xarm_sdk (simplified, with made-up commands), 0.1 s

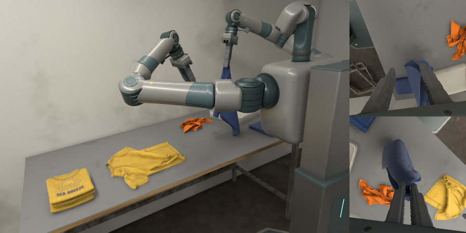R 547 -15 445, -3 20 -98, -55 81 19, 10. L 489 244 385, 3 -42 -91, 100 8 0, 50. Base. Camera -599 823 665, 86 -37 -34, -42 -90 -8
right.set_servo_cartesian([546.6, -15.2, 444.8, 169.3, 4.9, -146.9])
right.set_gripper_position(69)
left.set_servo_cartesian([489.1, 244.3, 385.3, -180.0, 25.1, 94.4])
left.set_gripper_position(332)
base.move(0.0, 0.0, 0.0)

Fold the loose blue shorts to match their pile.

right.set_servo_cartesian([546.5, -15.3, 445.2, 169.2, 4.9, -146.9])
right.set_gripper_position(41)
base.move(0.0, -0.1, 0.0)
